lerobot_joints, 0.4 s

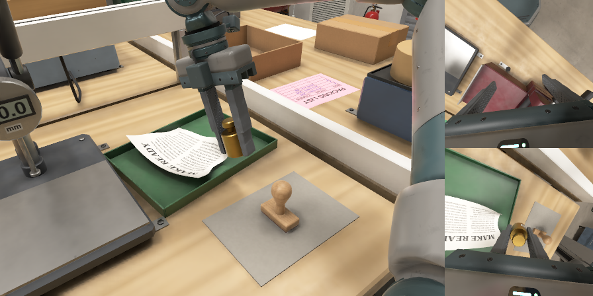R joints 25 120 -27 107 -54 99 122, 282 -598 77, -27 15 -95, -83 47 31, 41. L joints 124 -19 -120 14 137 -112 34, 678 -79 245, 0 0 -100, 0 100 0, 128. Torso joints 519. Camera 213 -121 409, 16 -81 -57, -98 -17 -3
{"right_j1.pos": 25.0, "right_j2.pos": 120.2, "right_j3.pos": -26.9, "right_j4.pos": 107.0, "right_j5.pos": -54.2, "right_j6.pos": 98.7, "right_j7.pos": 121.9, "right_grip.pos": 32, "left_j1.pos": 123.6, "left_j2.pos": -18.9, "left_j3.pos": -119.9, "left_j4.pos": 14.1, "left_j5.pos": 137.1, "left_j6.pos": -111.7, "left_j7.pos": 33.7, "left_grip.pos": 100, "t1.pos": 518.5}

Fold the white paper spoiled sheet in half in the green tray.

{"right_j1.pos": 5.7, "right_j2.pos": 120.0, "right_j3.pos": -14.0, "right_j4.pos": 91.8, "right_j5.pos": -49.4, "right_j6.pos": 102.2, "right_j7.pos": 118.9, "right_grip.pos": 19, "left_j1.pos": 123.6, "left_j2.pos": -19.0, "left_j3.pos": -120.6, "left_j4.pos": 13.8, "left_j5.pos": 137.8, "left_j6.pos": -111.7, "left_j7.pos": 33.4, "left_grip.pos": 100, "t1.pos": 518.6}
